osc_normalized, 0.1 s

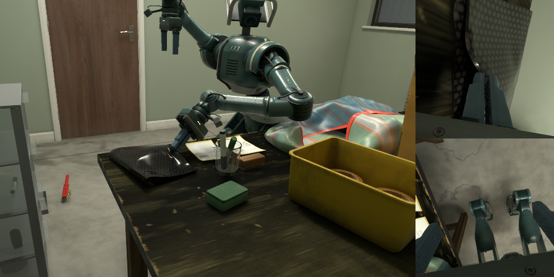R 414 41 314, 0 0 -100, 0 -100 0, 110. L 527 391 49, 74 34 -58, 61 0 79, 4. Camera 905 1284 450, -45 -82 -36, -88 46 5

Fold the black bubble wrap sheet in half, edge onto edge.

[0.000, 0.000, 0.000, 0.000, 0.000, 0.000, -1.00, -0.004, -0.003, -0.014, 0.000, 0.001, 0.014, 0.99]
